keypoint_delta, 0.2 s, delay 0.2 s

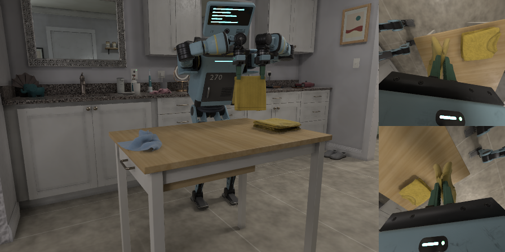R 282 -5 1489, 0 100 0, -6 0 100, 8. L 420 -4 1498, 0 100 0, 6 0 -100, 8. Base. Camera 1017, 0 18 98, 100 1 0

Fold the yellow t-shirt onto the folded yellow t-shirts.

R500500500 L500500500500500504501500495 B512551447
